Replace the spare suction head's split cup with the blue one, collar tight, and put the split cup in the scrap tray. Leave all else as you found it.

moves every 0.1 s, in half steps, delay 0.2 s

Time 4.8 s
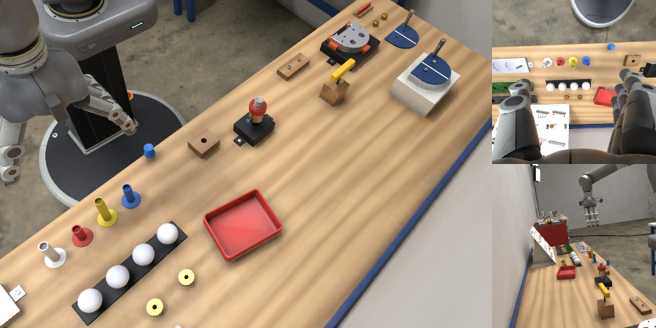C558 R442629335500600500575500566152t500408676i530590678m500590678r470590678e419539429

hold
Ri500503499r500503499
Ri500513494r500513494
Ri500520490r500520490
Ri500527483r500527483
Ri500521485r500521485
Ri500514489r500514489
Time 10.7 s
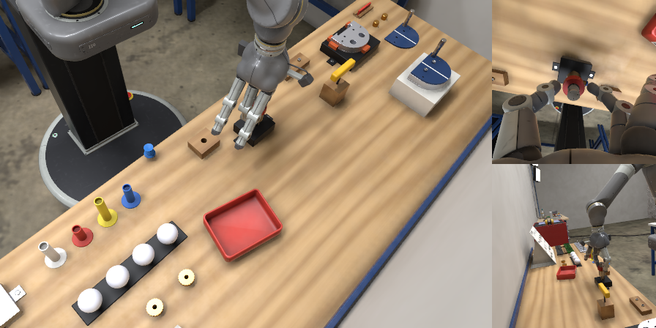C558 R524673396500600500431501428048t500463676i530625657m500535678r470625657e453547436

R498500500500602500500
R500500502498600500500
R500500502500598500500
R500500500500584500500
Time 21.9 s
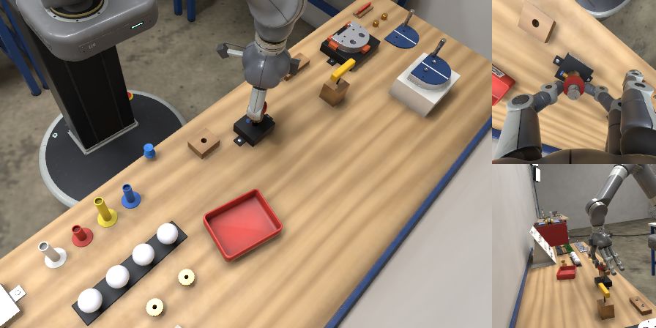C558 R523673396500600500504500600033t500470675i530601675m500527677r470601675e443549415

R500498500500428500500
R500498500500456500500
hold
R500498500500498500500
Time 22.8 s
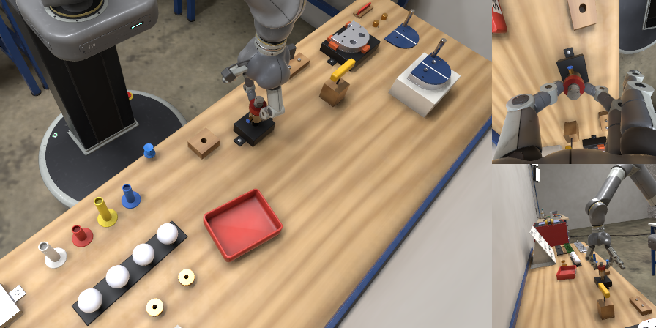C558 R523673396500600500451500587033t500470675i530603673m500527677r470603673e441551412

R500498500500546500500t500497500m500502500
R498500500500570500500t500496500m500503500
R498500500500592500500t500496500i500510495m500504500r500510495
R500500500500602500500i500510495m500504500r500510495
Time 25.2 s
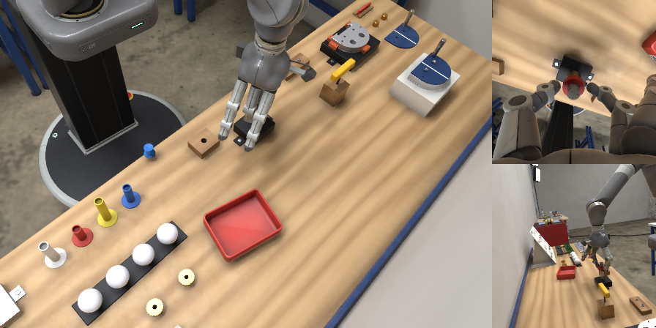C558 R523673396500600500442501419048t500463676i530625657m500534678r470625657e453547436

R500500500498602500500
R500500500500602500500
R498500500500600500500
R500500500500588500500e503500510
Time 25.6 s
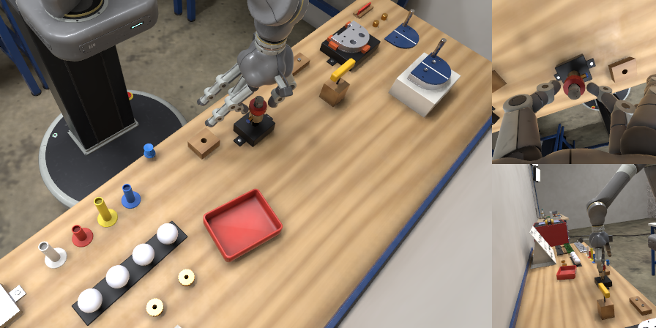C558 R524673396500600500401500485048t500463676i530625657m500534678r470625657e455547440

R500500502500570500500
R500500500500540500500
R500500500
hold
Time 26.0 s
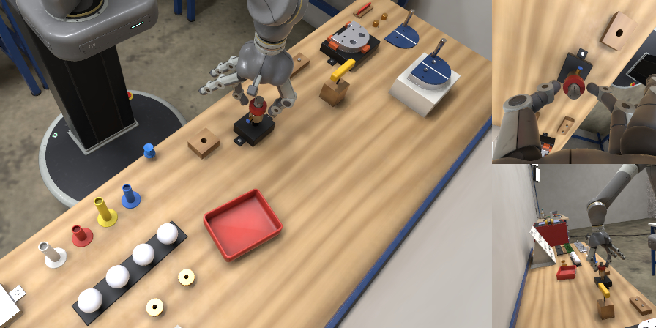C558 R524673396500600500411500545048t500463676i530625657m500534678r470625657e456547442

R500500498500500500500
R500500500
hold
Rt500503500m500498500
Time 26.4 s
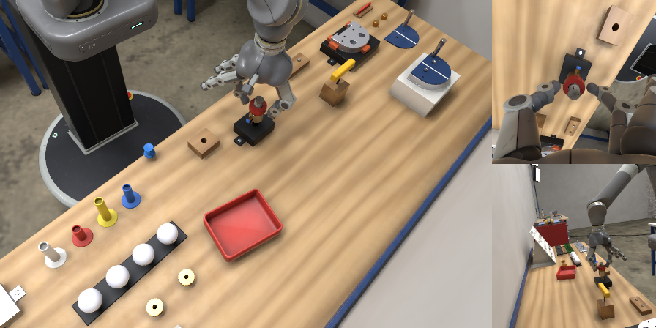C558 R524673396500600500412500547048t500463676i530625657m500534678r470625657e456547442

R498500500500498500500t500506500m500495500
R498500500500496500500
R500500500500486500500t500506500m500495500
R500500500500472500500t500506500m500495500
R500500500500452500500t500501500m500499500
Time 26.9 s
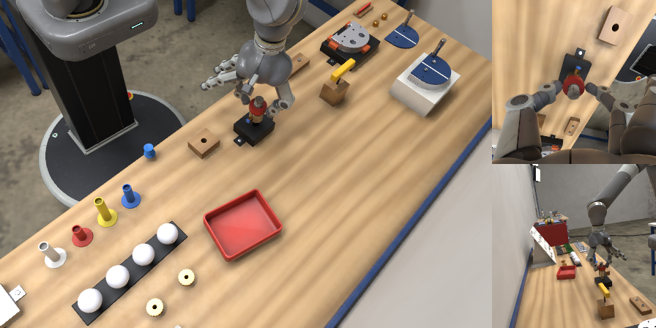C558 R523673396500600500410500545039t500467676i530625657m500530678r470625657e456547442

R498498500500432500500t500507498i500498502m500489497r500498502
R498498500500414500500t500516495i500494505m500477492r500494505
R500500500500402500500t500524491i500493506m500466486r500493506
R500498498500400500500i500492506r500492506
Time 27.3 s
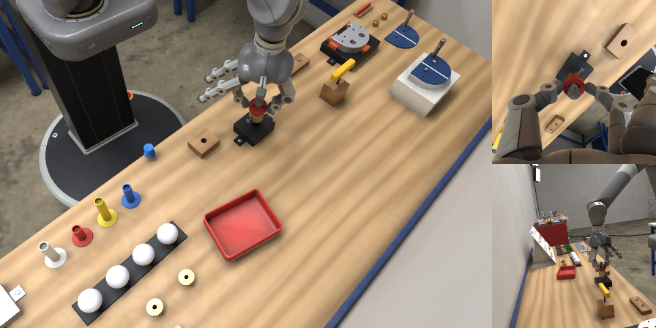C558 R523673396500600500400500503036t500469676i530624658m500528678r470624658e454547439

R500498498500400500500t500524491i500492506m500466486r500492506
R500498498500398500500i500492506r500492506
R500498498500398500500i500492505r500492505
R500498500500398500500i500492505r500492505
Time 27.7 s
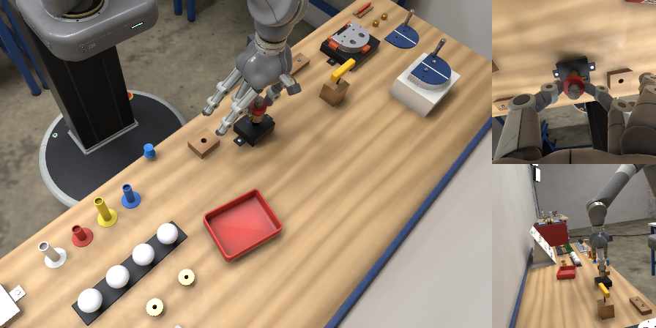C558 R523673396500600500428500431033t500470676i530614665m500527678r470614665e453547435

R500498500500398498500i500492505r500492505
R500498500500398500500i500492505r500492505
R500498500500400500500i500492504r500492504
R500498498502400500500i500493503r500493503
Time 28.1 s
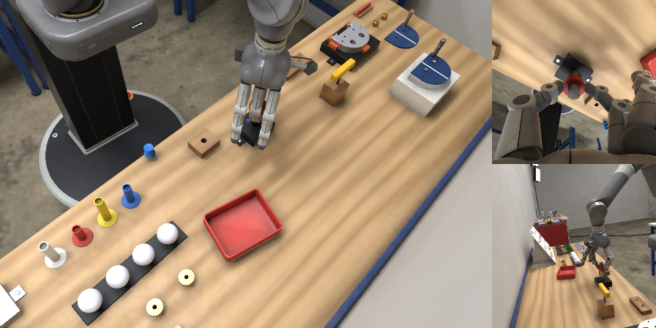C558 R523673397501600500499500400033t500470676i530604671m500527678r470605671e451547432

R500498498502398500500
R500498500500398500500i500496502r500496502
R500498500500398500500
R500498500500398500500
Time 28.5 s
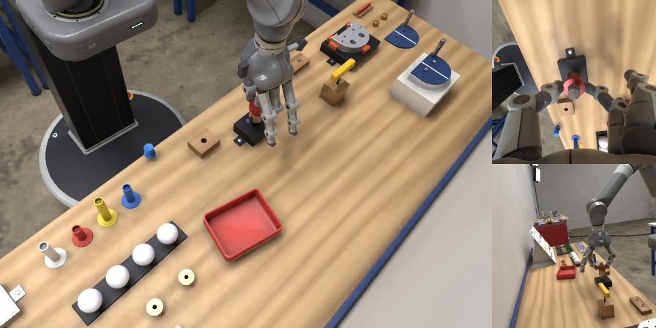C558 R523673396500600500570500429033t500470676i530597675m500527678r470597675e449547428

R500498500500398500500
R500498500500398500500
R500500500500398502500
R500500500500400500500
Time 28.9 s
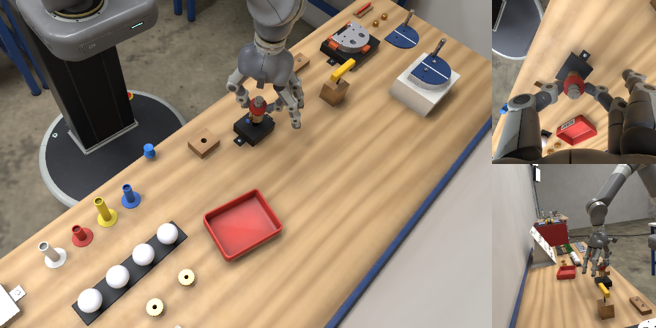C558 R523673396500600500600500501033t500470676i530594676m500527678r470594676e447547424

R500498500500400500500
R500498500500398500500
R500498500500398500500
R500498500500398500500
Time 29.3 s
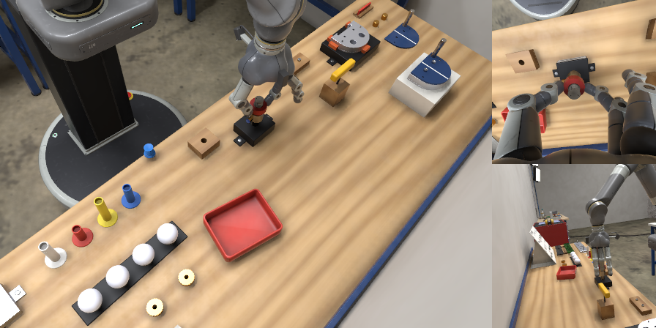C558 R523673396500600500570500571033t500470676i530594677m500527678r470594677e445548420

R500498500498398500500e488508473
R500498500498400500500
R498498500500410500500
R500498500500424500500
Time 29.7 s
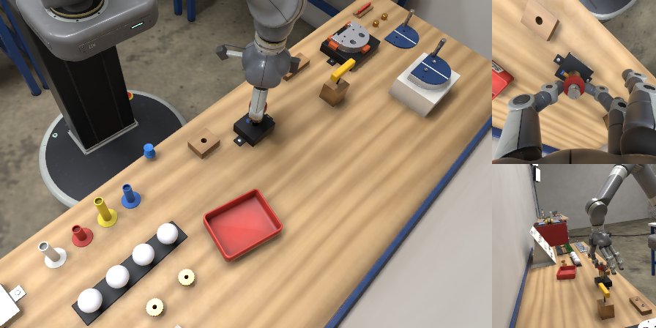C558 R523672396500600500498500600033t500470676i530594677m500527678r470594677e442550415

R500498500500450500500
hold
R500498500500498500500
hold
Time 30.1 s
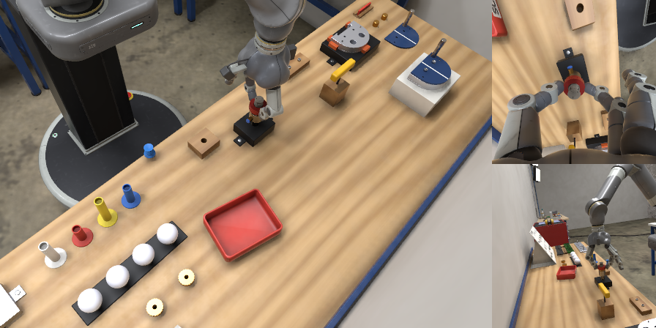C558 R523672396500600500451500587033t500470676i530594677m500527678r470594677e441551412

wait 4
R498496500
hold
hold
R498498500500502500500t500517495m500475491
R498498500500510500500t500505499m500492498
R498498500500530500500t500499500m500501500
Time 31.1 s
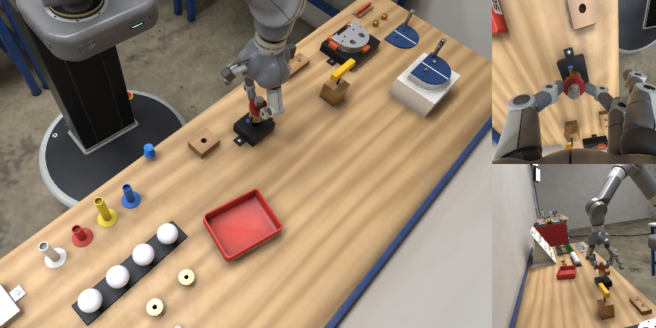C558 R523672396500600500452500588033t500470676i530594677m500527678r470594677e441550412

R500498500498552500500t500498500m500502500
R500498500498576500500t500497500m500503500
R500498500500594500500t500496500i500502499m500504500r500502499
R500500500500600500500t500494500i500515492m500505500r500515492
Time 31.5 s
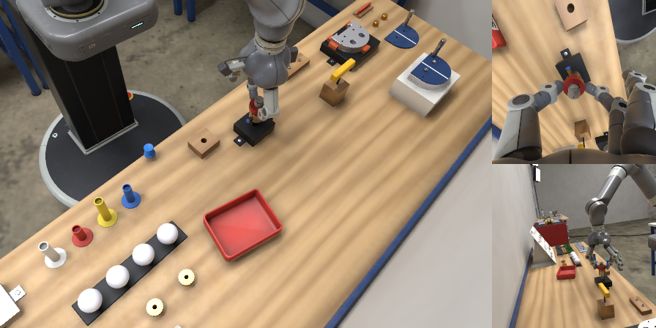C558 R523672396500600499480500598038t500468676i530594677m500530678r470594677e442549415

R500500500500602500500i500520489r500520489
R500500500500604500500t500498500i500520488m500502500r500520488
R500500500500604500500i500515489r500515489
R500500500500602500500i500511491r500511491
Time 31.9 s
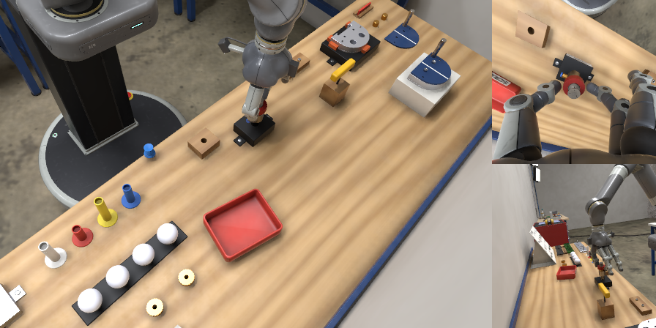C558 R523672396500600500555500583049t500463676i530610668m500535678r470610668e445548420

R500498500500602500500
R500498500500602500500
R500498500500602500500i500502498r500502498
R500500500500602500500
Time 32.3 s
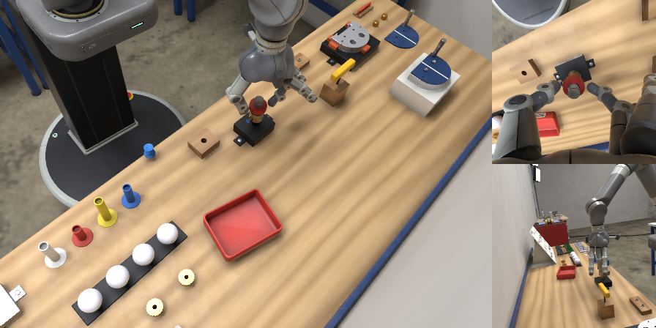C558 R523672396500600500598500517049t500462676i530623658m500535678r470623658e447547424

R500500500500602500500
R498500498500602500500
R498500500500602500500
R500500500500602500500
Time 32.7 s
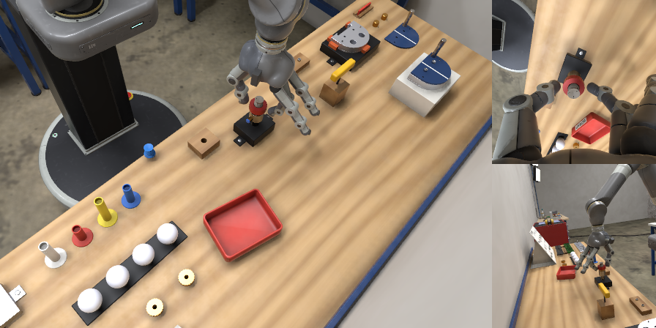C558 R523672396500600501581501441049t500462676i530624657m500535678r470624657e449547428

R500500500498600500500
R500500500498602500500
R500500500500602498500
R500500500500602498500
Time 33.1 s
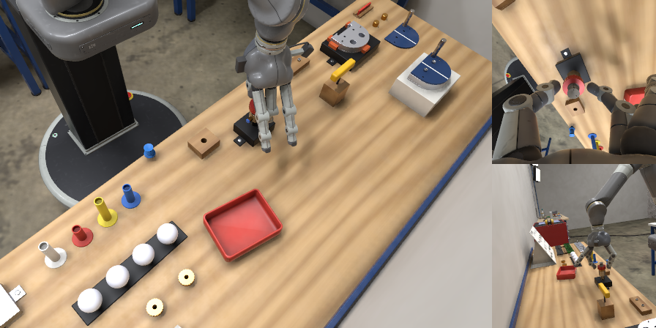C558 R523672396500600500514500401049t500462676i530625657m500535678r470625657e451547432

R498500500500602500500
R500500500500602500500
R500500500500602500500
R500500500500602500500
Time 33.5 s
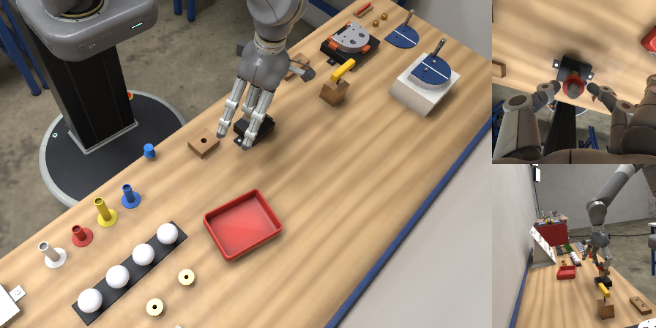C558 R523672396501600500439500421049t500462676i530625657m500535678r470625657e452546436

R500500500500602500500
R500500500500602500500
R498500500500598500500
R498500502500584500500
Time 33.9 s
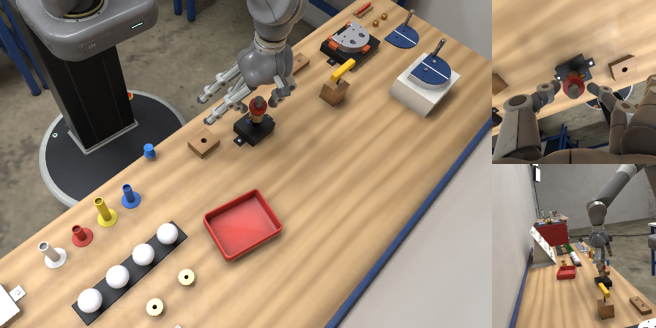C558 R524672396501600500401501489049t500462676i530625657m500535678r470625657e455547440

R500500502500564500500
R500500500500534502500
R500500500500510502500
hold
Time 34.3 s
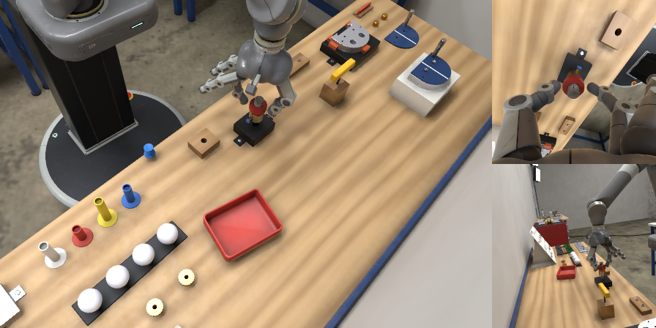C558 R523672396500600500411500546049t500462676i530625657m500535678r470625657e456547443

hold
hold
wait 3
R500500498500498500500t500506500m500495500
R500500498500494498500
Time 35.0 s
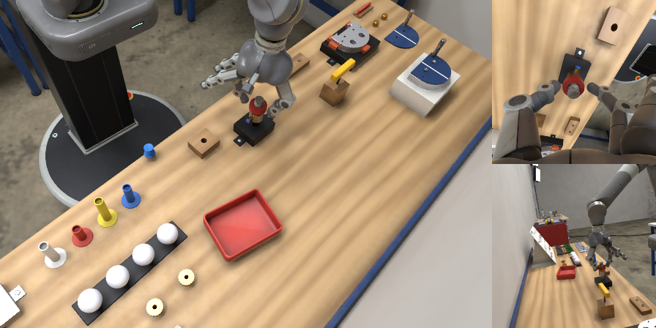C558 R523672396500600500412500547049t500462676i530625657m500535678r470625657e456547443

R500500500500484498500t500506500m500495500
R500500502500470500500t500506500m500495500
R500500500500448500500t500501500m500495500
R500500500500428500500t500509497i500497503m500488496r500497503
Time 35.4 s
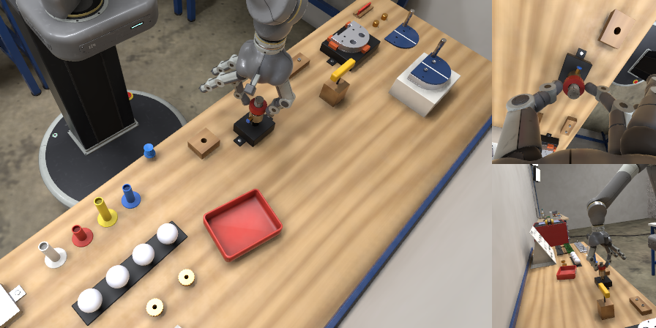C558 R523672396500600500406500535039t500468676i530625657m500530678r470625657e456547442

R498500498500412500500t500517494i500494505m500475491r500494505
R500500498500402500500t500524491i500493506m500466485r500493506
R500498498500398500500i500492506r500492506
R500498498500398500500t500523492i500492506r500492506e487498478
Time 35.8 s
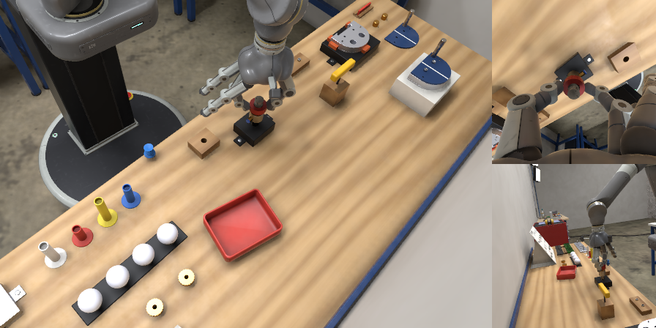C558 R524673396500600500405500470034t500470675i530620661m500527677r470620661e454547439

R500498498500398500500i500492506r500492506e487498478
R500496498500400500500i500492505r500492505
R500496498500400500500i500492505r500492505
R500498498500398498500i500492505m500467486r500492505
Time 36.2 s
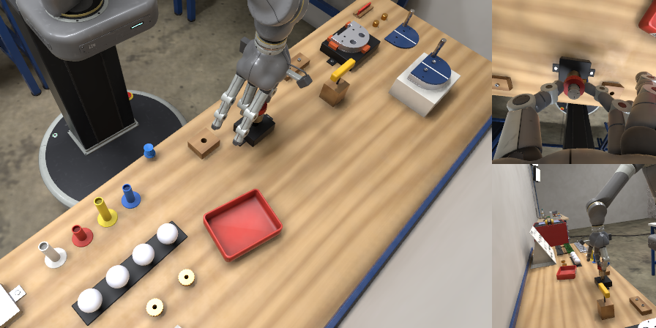C558 R523672396500600500454500411033t500470675i530610668m500527677r470610668e452547434

R500498500500398498500i500492505r500492505
R500496500500398500500i500492504r500492504
R500498500500398502500
R500498500500398500500i500495502r500495502
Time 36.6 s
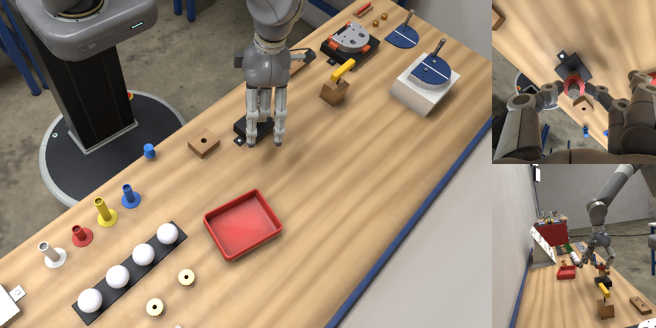C558 R523672397501600500532500405033t500470675i530600674m500527677r470600674e450546431

R500498500500400500500
R500498500500400500500
R502498500500398500500
R500498500500398500500
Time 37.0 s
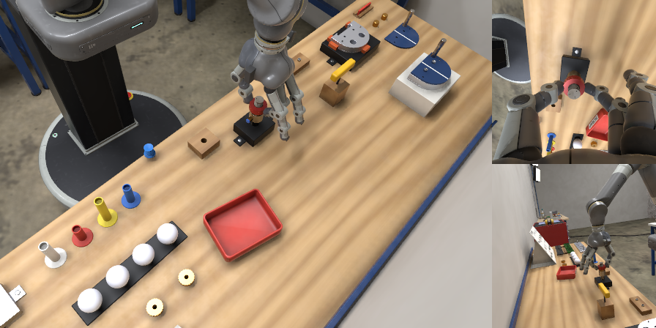C558 R523672396500600500590500456033t500470675i530596676m500527677r470596676e448547427

R500498500500398500500
R500498500500398500500
R500498500500398502500
R500498500500398502500
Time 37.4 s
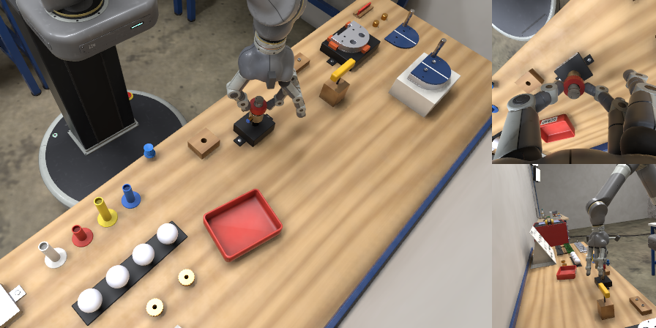C558 R523672396500600500594500533033t500470675i530596676m500527677r470596676e446547423

R500496500500398500500
R500498500500400500500
R500498500500400500500
R500498500500398500500
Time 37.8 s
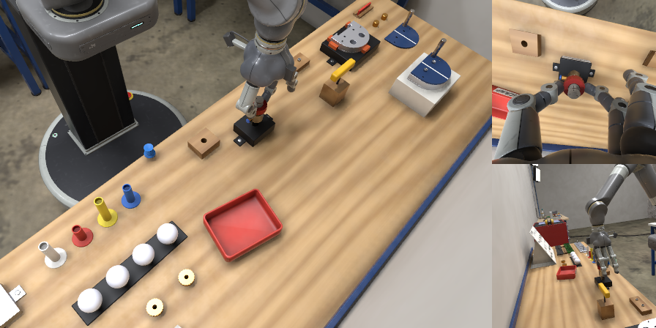C558 R523672396500600500542500591033t500471675i530596676m500527677r470596676e444548419

R498498500500398500500e486508472
R498498500500412500500
R498498500500430500500
R498498500500458500500
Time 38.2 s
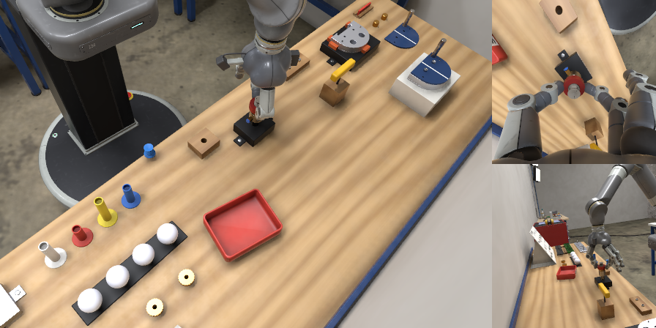C558 R523672396500600500469500595033t500471675i530596676m500527677r470596676e441550413

R500498500500486500500
R500498500500498500500
hold
Rt500520493i500499501m500471489r500499501
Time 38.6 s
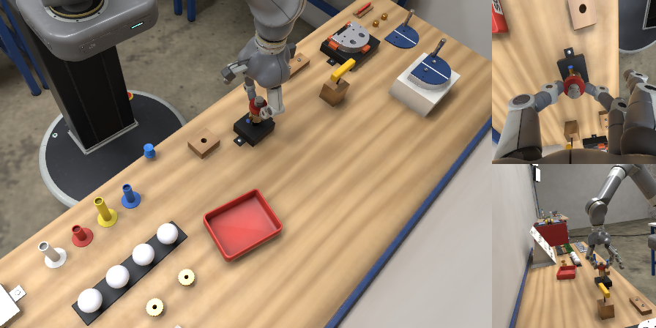C558 R523672396500600500451500587033t500471675i530596676m500527677r470596676e441550412

R498498500500504500500t500508498i500499500m500487497r500499500
R498498500500508500500t500499500i500500499m500501500r500500499
R500498500500524500500t500498500i500501500m500502500r500501500
R500498500500546500500t500497500i500501500m500503500r500501500
R500500500500572500500t500497500m500503500
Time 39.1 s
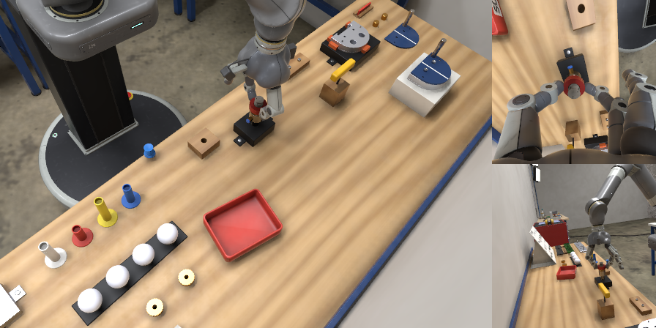C558 R523672396500600500456500590037t500469676i530595676m500529678r470595676e441550413

R500500500500592500500t500495500i500511494m500504500r500511494
R500500500500600500500i500518489m500504500r500518489
R500500500500602500500i500520488m500502500r500520488
R500498500500602500500i500517488m500501500r500517488
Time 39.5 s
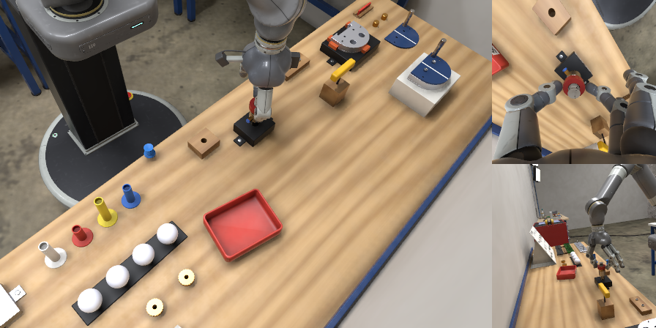C558 R523672396500600500514500599045t500465676i530601673m500533678r470601673e443549417

R500498500500602500500i500511492r500511492
R500500500500604500500i500507494r500507494
R500500500500604500500
R500498500500602500500i500502498
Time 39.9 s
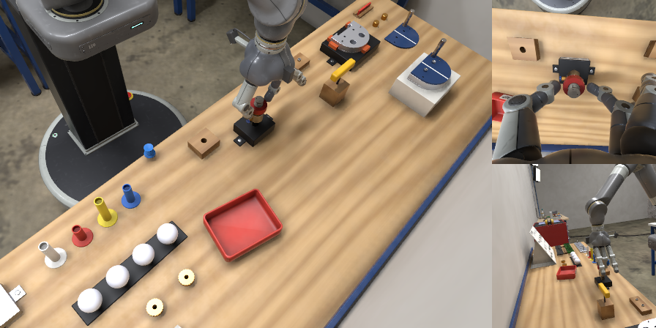C558 R523672396500600500581500558048t500463676i530622659m500535678r470622659e445548422

R500498500500602500500r500501499
R500500500500602500500
R500500500500602500500
R498500500500600500500
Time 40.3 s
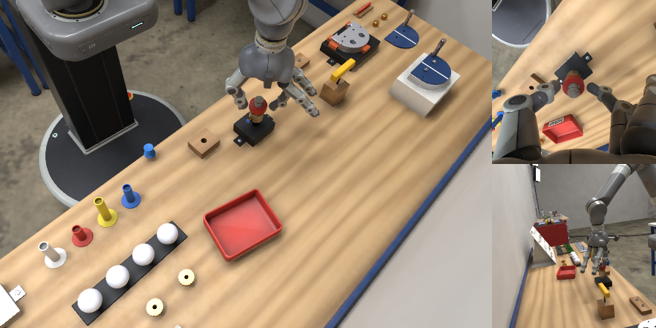C558 R523672396500600500598500481048t500463676i530624657m500535678r470624657e447547426

R498500500500602500500
R500498500500602500500
R500498500500602500500
R500500500500602500500
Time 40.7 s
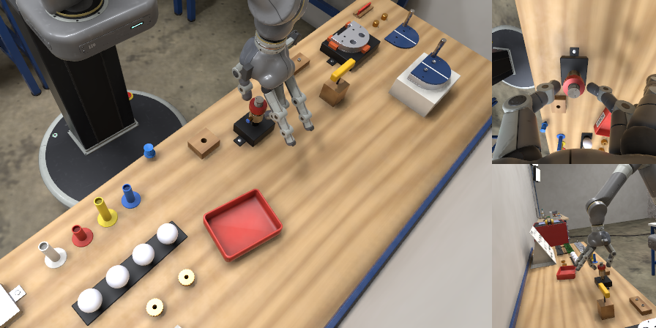C558 R523672396500600500555500416048t500463676i530624657m500535678r470624657e449546430

R500500500500602500500
R500500500500602500500
R500500500500602500500
R500500500500602500500
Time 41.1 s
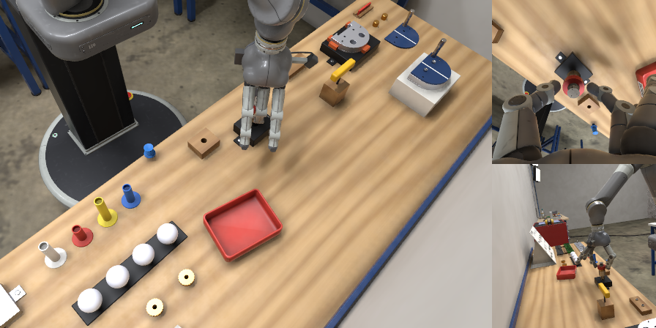C558 R523672396500600500478501402048t500463676i530624657m500535678r470624657e451546434

R500500500498602500500
R498500500498602500500
R500498500500602500500
R500498500500602500500
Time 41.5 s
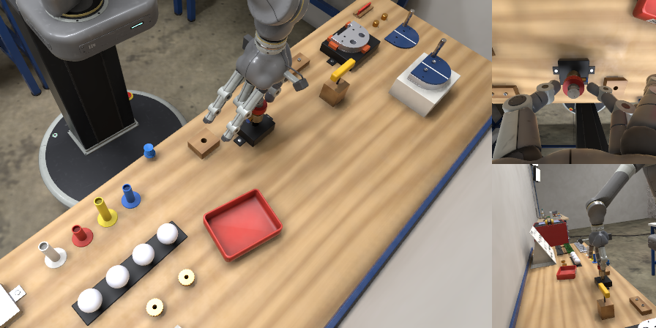C558 R524672396500600500415500448048t500463676i530624657m500535678r470624657e453546438

R500500500500600500500
R500500502500588500500
R500500500500570500500
R500500500500540500500
